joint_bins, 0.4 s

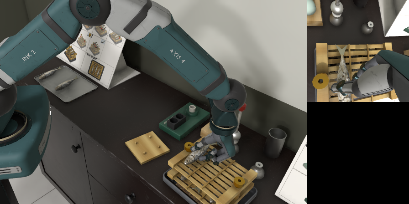R joints 10 44 89 47 3, 567 -69 963, -59 13 -79, 78 -17 -61, 6, tips 46 22 125, 21 46 120, 5 40 64. Torso joints 708. Base. Camera 343 -625 1597, 12 79 -60, 99 -15 1

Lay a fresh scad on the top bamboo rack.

128 131 128 125 128 0 128 128 128 128 128 128 128 128 128 128 128 128 128
